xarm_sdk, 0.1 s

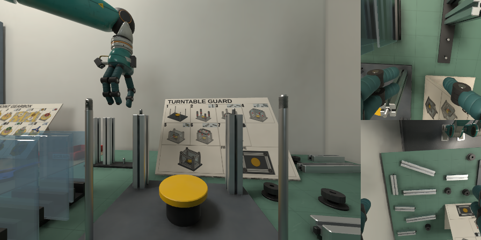R 305 -433 429, 0 0 -100, 0 100 0, 126, tips 0 -75 146, 12 74 147, -12 74 147. L 536 219 232, 0 0 -100, 100 0 0, 56, tips 0 37 146, 12 -36 147, -12 -35 147. Base. Head 6 0. Camera 191 9 175, 100 10 0, 10 -100 0
right.set_servo_cartesian([304.8, -433.2, 428.8, 180.0, 0.0, 180.0])
right.set_gripper_position(850)
right.move_thumb(0.0, -74.9, 145.6)
right.move_index(11.5, 73.6, 146.7)
right.move_middle(-11.5, 73.6, 146.7)
left.set_servo_cartesian([536.3, 219.3, 232.2, -179.9, 0.1, 89.9])
left.set_gripper_position(377)
left.move_thumb(0.0, 37.4, 145.7)
left.move_index(11.5, -35.8, 146.8)
left.move_middle(-11.5, -35.3, 146.7)
base.move(0.0, 0.0, 0.0)
head.move(5.6, 0.1)

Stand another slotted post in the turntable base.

right.set_servo_cartesian([304.7, -433.2, 429.2, 180.0, 0.1, 180.0])
left.set_servo_cartesian([561.1, 253.9, 232.2, -180.1, -0.1, 90.0])
left.set_gripper_position(378)
left.move_thumb(0.0, 37.8, 146.0)
left.move_index(11.5, -35.5, 146.9)
left.move_middle(-11.5, -35.3, 147.0)
